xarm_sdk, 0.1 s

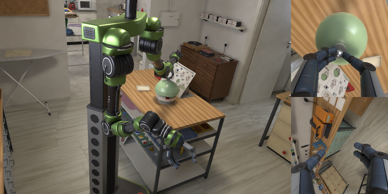R 503 -363 384, 61 -12 -78, -79 0 -62, 72, tips 0 -45 145, 12 44 147, -12 44 147. L 69 818 248, 7 1 -100, -98 -17 -8, 12, tips 0 14 143, 12 -15 145, -12 -15 144. Base. Camera 578 -1159 1093, -30 83 -47, 92 38 9
right.set_servo_cartesian([503.0, -363.2, 384.3, -141.5, -5.8, -94.3])
right.set_gripper_position(484)
right.move_thumb(0.0, -45.0, 145.3)
right.move_index(11.5, 44.2, 146.6)
right.move_middle(-11.5, 43.8, 146.9)
left.set_servo_cartesian([69.5, 818.1, 247.9, -175.7, -0.2, -80.0])
left.set_gripper_position(78)
left.move_thumb(0.0, 14.0, 143.2)
left.move_index(11.5, -14.7, 144.6)
left.move_middle(-11.5, -14.7, 144.5)
base.move(0.0, 0.0, 0.0)

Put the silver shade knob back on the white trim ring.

right.set_servo_cartesian([503.0, -363.0, 384.3, -141.5, -5.7, -94.3])
right.set_gripper_position(485)
right.move_thumb(0.0, -45.2, 145.3)
right.move_index(11.5, 44.2, 146.5)
right.move_middle(-11.5, 44.2, 146.9)
left.set_servo_cartesian([69.9, 818.2, 245.8, -175.7, -0.3, -92.5])
left.set_gripper_position(0)
left.move_thumb(0.0, -11.2, 130.3)
left.move_index(11.5, 9.3, 132.3)
left.move_middle(-11.5, 9.3, 132.3)
